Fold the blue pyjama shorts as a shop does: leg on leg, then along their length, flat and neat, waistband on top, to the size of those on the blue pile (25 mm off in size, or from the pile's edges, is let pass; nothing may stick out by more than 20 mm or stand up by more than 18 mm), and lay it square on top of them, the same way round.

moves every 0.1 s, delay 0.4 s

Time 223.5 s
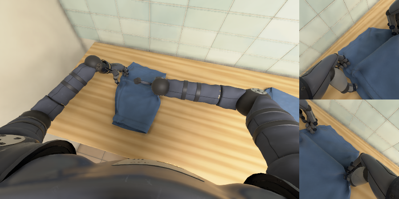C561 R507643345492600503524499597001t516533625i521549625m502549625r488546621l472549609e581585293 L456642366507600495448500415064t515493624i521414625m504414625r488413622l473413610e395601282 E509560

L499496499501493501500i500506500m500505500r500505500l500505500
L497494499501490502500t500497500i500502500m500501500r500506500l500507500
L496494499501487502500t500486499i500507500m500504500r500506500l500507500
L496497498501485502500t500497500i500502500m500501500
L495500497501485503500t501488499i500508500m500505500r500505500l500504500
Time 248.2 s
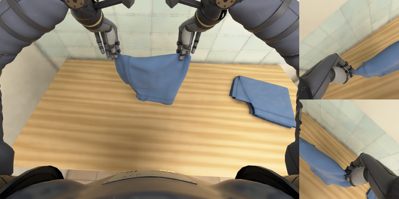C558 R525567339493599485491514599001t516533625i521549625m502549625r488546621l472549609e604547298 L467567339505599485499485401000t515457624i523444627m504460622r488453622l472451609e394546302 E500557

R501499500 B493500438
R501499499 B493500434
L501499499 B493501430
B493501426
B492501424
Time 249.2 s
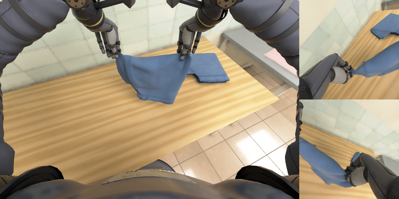C558 R526567339493599485491514599001t515533625i521549625m502549625r488546621l472549609e603547300 L468567339505599485499485401000t516457624i523444627m504460622r488453622l472451609e393546301 E500557

B491501417
B492501418
B492501419
B492501420
B492501422
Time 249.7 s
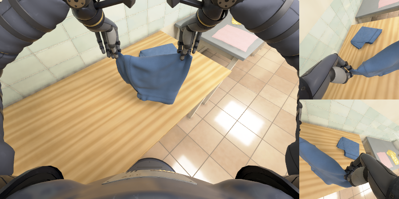C558 R526567339492599485492514599001t515533625i521549625m502549625r488546622l472549609e603547300 L468567339505599485499485401000t516457624i523444627m504460622r488453622l472451609e393546301 E500557

B492501424
B492501427
B493501430
B494501434
R499500500 B494501438
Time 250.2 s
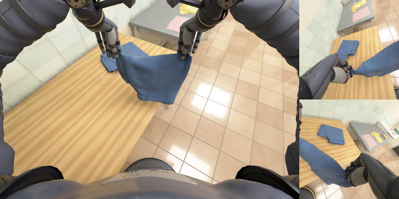C558 R526567339492599485492514599001t515533625i521549625m502549625r488546622l472549609e603547300 L468567339505599485499485401000t516457624i523444627m504460622r488453622l472451609e393546301 E500557

B494501442
B495501446
R499499499 L499499498 B495501451
B495501457
B496501463
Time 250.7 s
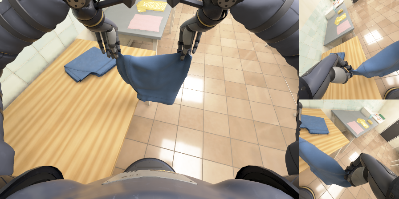C558 R526567339492599485492514599001t514533625i521549625m502549625r488547622l472549609e603547300 L468567339505599485499485401000t516457624i523444627m504460622r488453622l472451609e393546301 E500557

B497501468
R499499500 B498501473
L499500500 B498501479
R499499500500499500500 B499501485
B500501492
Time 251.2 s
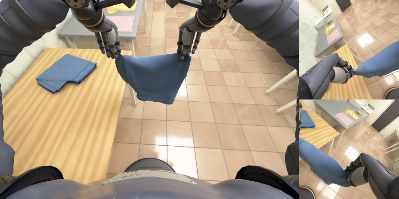C558 R526567339492599485492514599001t514533624i521549625m502549625r488547622l472549609e604548298 L468567339505599485499485401000t516457624i523444627m504460622r488453622l472451609e394546302 E500557

L498499500
hold
hold
hold
B500500500
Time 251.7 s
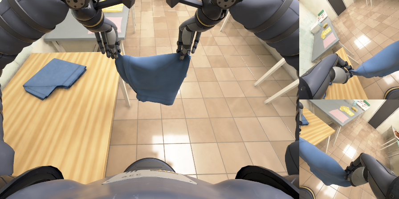C558 R525567339492599485491514599001t514533624i521549625m502549625r488547622l472549609e603547300 L467567339505599485499485401000t516457624i523444627m504460622r488453622l472451609e392546301 E500557

hold
hold
hold
hold
hold
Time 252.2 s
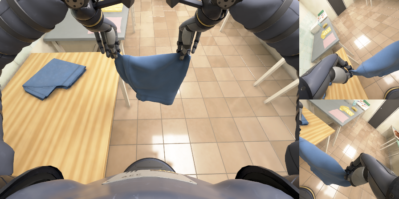C558 R525567339492599485491514599001t514533624i521549625m502549625r488547622l472549609e603547300 L467567339505599485499485401000t516457624i523444627m504460622r488453622l472451609e393546301 E500557

hold
hold
hold
hold
hold
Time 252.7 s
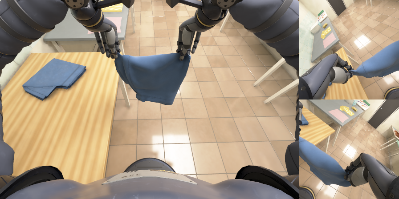C558 R525567339492599485491514599001t514533624i521549625m502549625r488547622l472549609e603547300 L467567339505599485499485401000t516457624i523444627m504460622r488453622l472451609e393546301 E500557

hold
hold
hold
hold
hold
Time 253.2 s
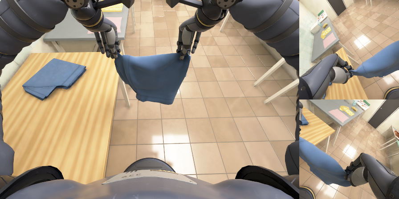C558 R525567339492599485491514599001t514533624i521549625m502549625r488547622l472549609e603547300 L467567339505599485499485401000t516457624i523444627m504460622r488453622l472451609e393546301 E500557

hold
hold
hold
hold
hold
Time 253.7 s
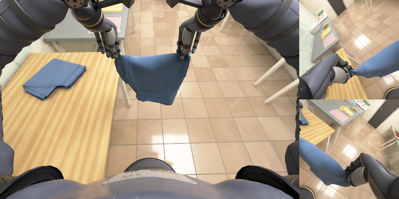C558 R525567339492599485491514599001t514533624i521549625m502549625r488547622l472549609e603547300 L467567339505599485499485401000t516457624i523444627m504460622r488453622l472451609e393546301 E500557

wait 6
B505500500
B514500500
B524500498
B533500496
B541500496
B548499496
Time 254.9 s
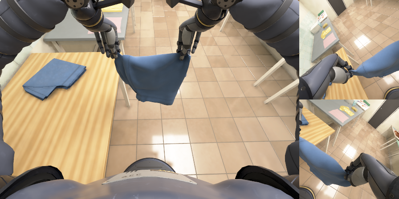C558 R525567339492599485491514599001t514533624i521549625m502549625r488547622l472549609e603548301 L467567339505599485499485401000t516457624i523444627m504460622r488453622l472451609e392547302 E500557

B555499497
B560499499
B564500500
B566500500
B566500499
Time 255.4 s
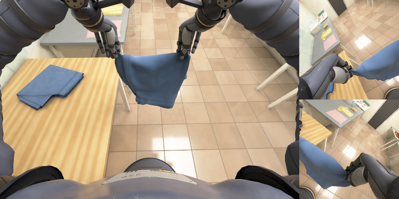C558 R525567339492599485491514599001t514533624i521549625m502549625r488547622l472549609e603547303 L467567339505599485499485401000t516457624i523444627m504460622r488453622l472451609e393546304 E500557

B565499499
B564499499
B560500501
B554500502
B548500500
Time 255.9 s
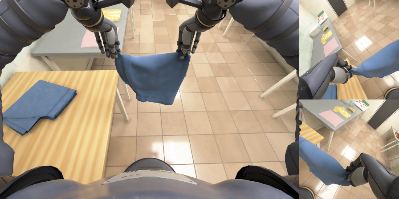C558 R526567339493599485491514599001t514533624i521549625m502549625r488547622l472549609e603547300 L467567339505599485499485401000t516457624i523444627m504460622r488453622l472451609e393546301 E500557

B541500500
B533500500
B523500500
B514500500
B505500501
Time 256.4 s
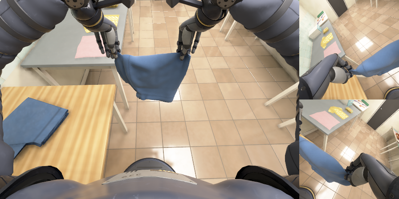C558 R526567339493599485491515599001t514533624i521549625m502549625r488547622l472549609e603547299 L467567339505599485499485401000t516457624i523444627m504460622r488453622l472451609e393546300 E500557

B501500506
B501500514
B503500523
R498501502 L498501502 B504500531
B506500538
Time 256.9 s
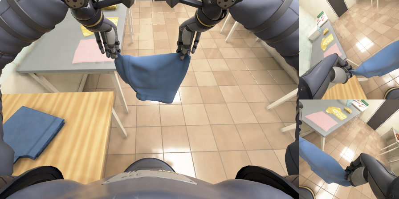C558 R525567339492599485491515599001t514533624i521549625m502549625r488547622l472549609e603547299 L467567339505599485499485401000t516457624i523444627m504460622r488453622l472451609e393546300 E500557

B507500545
B508500552
L499499499 B509500558
R499499500 B510500563
B511500567
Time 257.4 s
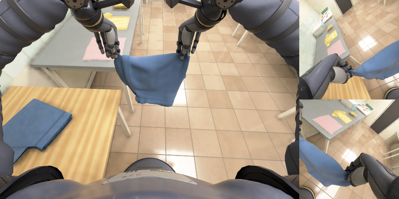C558 R525567339492599485491514599001t514533624i521549625m502549625r488547622l472549609e602548300 L467567339505599485499485401000t516457624i523444627m504460622r488453622l472451609e392546301 E500557

B511501572
L499499499 B512501576
R499499499 B512501578
B512501579
B513501581
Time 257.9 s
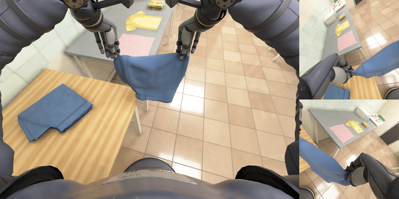C558 R525567339492599485491514599001t514533624i521549625m502549625r488547622l472549609e602547300 L467567339505599485499485401000t515457624i523444627m504460622r488453622l472451609e392547301 E500557

B513501581
B512501580
B512501578
B512501576
B512501572
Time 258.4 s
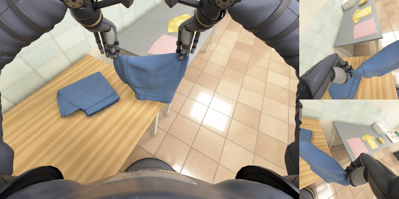C558 R525567339492599485491514599001t515533625i521549625m502549625r488546622l472549609e602547300 L467567339505599485499485401000t515456624i523444627m504460622r488453622l472451609e392547301 E500557

B511501568
B510501564
B509501559
B508501552
B507500545
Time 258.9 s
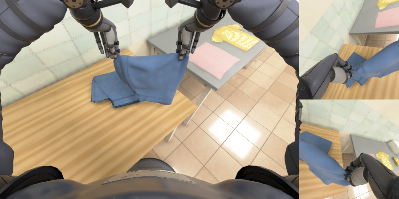C558 R525567339493599485491514599001t515534625i521549625m502549625r488546621l472549609e602547300 L467567339505599485499485401000t515456623i523444627m504459622r488453622l472451609e392547301 E500557

B506500539
R502499499 L502499499 B505500532
B504500524
B503500515
R502499499 L501499500 B501500507
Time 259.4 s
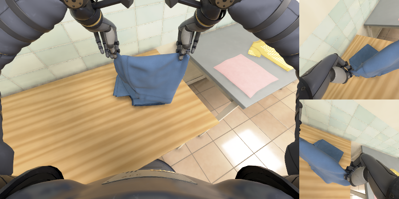C558 R525567339493599485491514599001t516534625i521549625m502549625r488546621l472549609e603547300 L467567339505599485499485401000t515456623i523444627m504459622r488453622l472451609e392546301 E500557

hold
hold
hold
hold
hold
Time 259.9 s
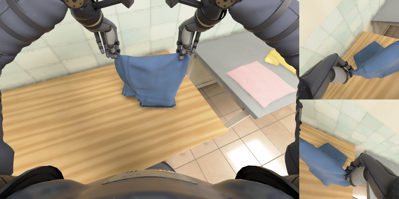C558 R525567339493599485491514599001t516534625i521549625m502549625r488546621l472549609e603547300 L467567339505599485499485401000t515456623i523444627m504459622r488453622l472451609e393546301 E500557

hold
hold
hold
hold
hold
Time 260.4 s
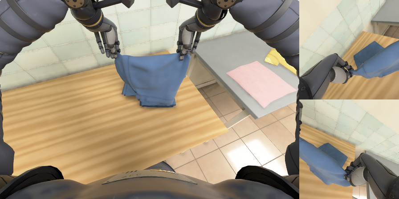C558 R526567339492599485491514599001t516534625i521549625m502549625r488546621l472549609e603547300 L467567339505599485499485401000t515456623i523444627m504459622r488453622l472451609e393546301 E500557

hold
hold
hold
hold
hold
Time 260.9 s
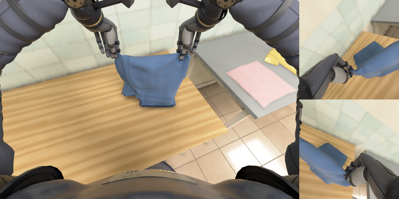C558 R526567339492599485491514599001t516534625i521549625m502549625r488546621l472549609e603547300 L467567339505599485499485401000t515456623i523444627m504459622r488453622l472451609e393546301 E500557

hold
hold
hold
hold
hold
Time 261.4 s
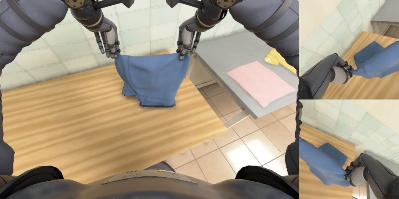C558 R525567339492599485491514599001t516534625i521549625m502549625r488546621l472549609e603547300 L467567339505599485499485401000t515456623i523444627m504459622r488453622l472451609e393546301 E500557

hold
hold
hold
hold
hold
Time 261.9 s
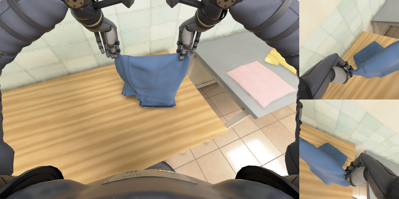C558 R525567339492599485491514599001t516534625i521549625m502549625r488546621l472549609e603547300 L467567339505599485499485401000t515456623i523444627m504459622r488453622l472451609e393546301 E500557

hold
hold
hold
hold
hold
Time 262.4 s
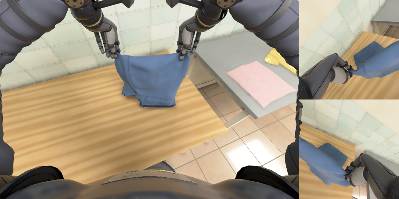C558 R525567339492599485491514599001t516534625i521549625m502549625r488546621l472549609e603547300 L467567339505599485499485401000t515456623i523444627m504459622r488453622l472451609e393546301 E500557

hold
hold
hold
hold
hold
hold
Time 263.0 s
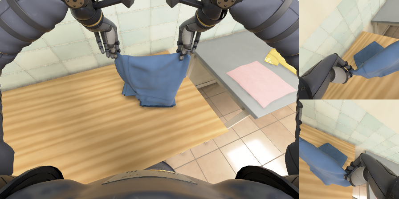C558 R525567339492599485491514599001t516534625i521549625m502549625r488546621l472549609e603547300 L467567339505599485499485401000t515456623i523444627m504459622r488453622l472451609e393546301 E500557

R500502500 L501503499
R501505500 L501507498
R501507500 L501511498
R501509500 L501514499
R501511500 L501515499500499500500
R501511500 L501514499501499500500
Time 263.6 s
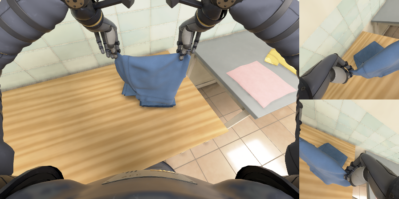C558 R525567339492599485491514599001t516534625i521549625m502549625r488546621l472549609e603548300 L467567339505599485499485401000t515456623i523444627m504459622r488453622l472451609e393547301 E500557

R501511500 L501514499
R500512500 L500512499
R500512502 L500511500
R500513503 L500511502
R500514503 L499511503499500500500
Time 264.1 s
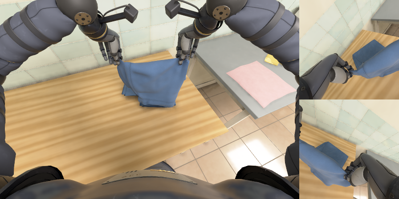C558 R526573339493599485491514599001t516534625i521549625m502549625r488546621l472549609e604551299 L468575339505599486500486401000t515456623i523444627m504459622r488453622l472451609e392551300 E500557

R499514504499499500500 L499511503
R499514504 L499510504
R499514504 L498508504
R499514504499500500500 L498507504499499499500
R498514504 L499507503
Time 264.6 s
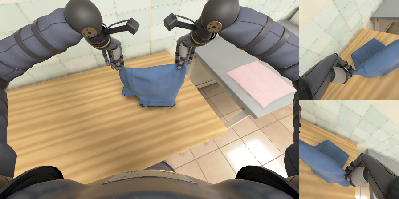C558 R526580341493599485491514599001t516534625i521549625m502549625r488546621l472549609e605554298 L468582339505599485500485401000t515456623i523444627m504459622r488453622l472451609e391554300 E500557

R498514504499500500500 L499507503499500500500
R498514503 L498506503499500500500
R497515503499501499500 L498506503499500500500
R497514503 L497506503499500500500
R497514503499500500500 L497505503498500500500
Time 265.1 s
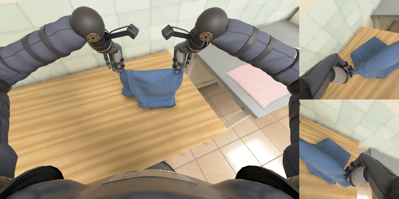C558 R525588343493598483490516598001t516534625i521549625m502549625r488546621l472549609e604558298 L467587341506599484501484401000t515456623i523444627m504459622r488453622l472451609e391557299 E500557

R497514503 L498505503
R497514504499500500500 L498506504499500500500
R497513505498500500500 L498506504
R498512505 L498506505499500500500
R499512505 L498507506
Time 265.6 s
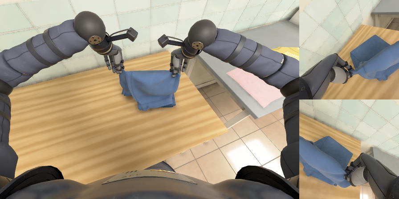C558 R524596345493598481491518598001t516534625i521549625m502549625r488546621l472549609e603562298 L466590343505598481501481402000t515456623i523444627m504459622r488453622l472451609e391559298 E500557

R499511507499500500500 L498508506499500500500
R498510509 L499509507
R498510510499500499500 L499510509499500500500
R499510511499500499500 L498511510498500500500
R499510512499500500500 L498511510
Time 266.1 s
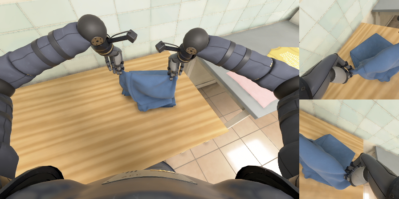C558 R523604348493597479491521597001t516534625i521549625m502549625r488546621l472549609e601565299 L465594346505598479501479402000t515456623i523444627m504459622r488453622l472451609e391560298 E500557

R499509512 L499511510499500499500e502501501
R500507510499500500500 L499509508
R500504507 L499506506
R499502503 L500503503
hold
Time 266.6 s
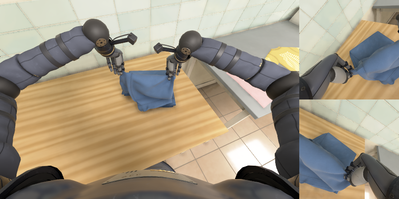C558 R522610353494597476491523597001t516534625i521549625m502549625r488546621l472549609e597567301 L464600351505597477501477403000t515456623i523444627m504459622r488453622l472451609e392563299 E500557

hold
hold
hold
R501501503 L500502502
R501503506 L500505504499500500500
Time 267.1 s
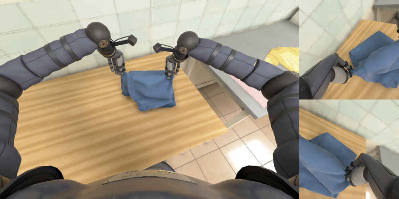C558 R521612357494597475491524597001t516534625i521549625m502549625r488546621l472549609e595567302 L464603354506597476501476403000t515456623i523444627m504459622r488453622l472451609e393563299 E500557

R500506509499500500500 L500508507
R500508512 L500509509499500500500
R500508512499499500500 L500510510
R501508512 L500510510499500500500
R501508512499500500500 L500510510
R500507512 L500510510499500500500
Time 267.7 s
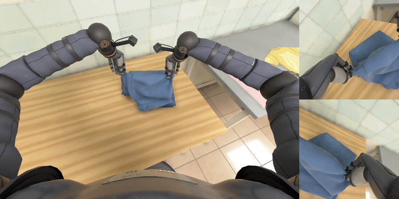C558 R522614359494596475491525596001t516534625i521549625m502549625r488546621l472549609e594568302 L464605356506597475501475403000t515456623i523444627m504459622r488453622l472451609e394564300 E500557

R500507512499500500500 L500510509
R501507513 L500510510499500500500
R501507513499500499500 L500510510
R501507512 L500509510499500500500
R500506512499500500500 L500509510499500500500
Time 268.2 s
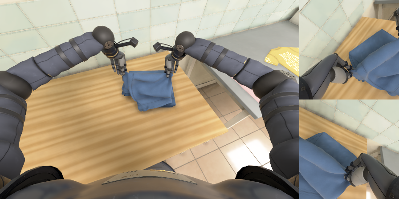C558 R522618366494596472491527596001t516534625i521549625m502549625r488546621l472549609e590569304 L464611361506596473501473404000t515456623i523444627m504459622r488453622l472451609e397566301 E500557

R500506512 L500509510499500500500
R501506512 L500510511
R501507512499500500500 L500510511499500500500
R500506512 L501510510
R500505512 L500509510499500500500
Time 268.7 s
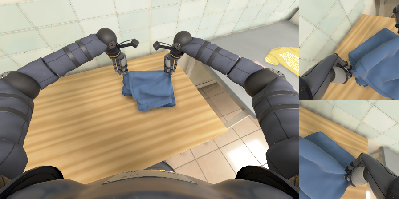C558 R522622373494595470491529595001t516534625i521549625m502549625r488546621l472549609e585569307 L464617367506595471501471404000t515456623i523444627m504459622r488453622l472451609e401568303 E500557

R500506512499500499500 L500509511
R500506512 L501509511499500500500
R500506512499500500500 L500510511
R501506512 L500509511499500500500
R500505512499500500500 L500509511
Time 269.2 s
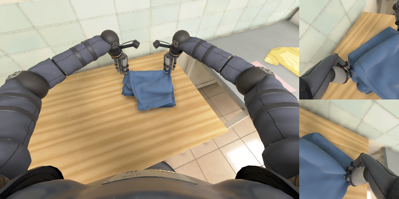C558 R522626380494595469490531595001t516534625i521549625m502549625r488546621l472549609e579570309 L464622373505595469501468405000t515456623i523444627m504459622r488453622l472451609e406570305 E500557

R500505511 L500508511
R500504509 L500507509499500501500
R501502506500500500500 L500505506
R501501503 L501502503500500500500
hold
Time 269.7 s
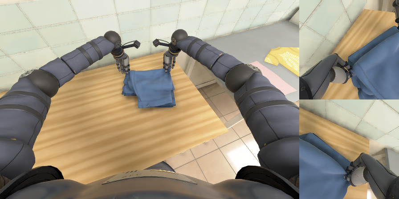C558 R522629386494594466491534594001t516534625i521549625m502549625r488546621l472549609e569569311 L464627379506594467500466406000t515456623i523444627m504459622r488453622l472451609e413571308 E500557

hold
hold
hold
R500500501 L500498499503500500500
L500496498507500500500
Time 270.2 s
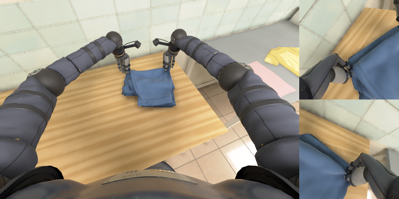C558 R522631389494594465491534594001t516534625i521549625m502549625r488546621l472549609e565569312 L465630382505594465501465406000t515456623i523444627m504459622r488453622l472451609e416571309 E500557

R500499501 L500494497511500500500e481499494
R500500501 L500492497513500500500
R500500502 L500491497514500500500
R500500502 L500493496515500500500
R500501502500501499500 L500493497515500500500
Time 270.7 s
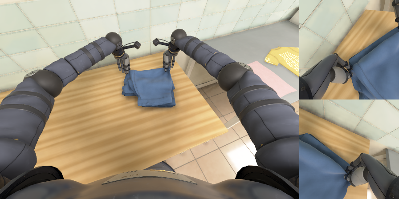C558 R522631389494594465491534594001t516534625i521549625m502549625r488546621l472549609e565569312 L464629382505595469501469405000t515456623i523444627m504459622r488453622l472451609e413572308 E500557

L501494497514500500500
R500500501500500500500 L501494497514500500500
R500501502 L500494497515500500500
L501495496515500500500
R499500501 L500495497514500500500
